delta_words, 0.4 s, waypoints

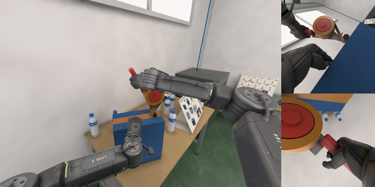R 0 171 586, 16 -12 98, -75 63 19, 0, tips 8 19 105, 20 30 76, 4 25 68, -7 21 69, -17 27 73. L -25 380 472, -16 59 79, -20 77 -61, 0, tips 10 -43 101, 19 -44 106, 3 -46 107, -11 -38 102, -23 -40 92. Base. Head -23 24. Camera 684, 0 40 92, 100 0 0

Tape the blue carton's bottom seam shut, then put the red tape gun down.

R left 25 down 4 near 5 tipleft 1 open 1t501505500i501499496m500500498r500499498l503497495 L down 6 away 2 tipnear 1t503502500i499506498m501507497r500500500l500500500 B500500500
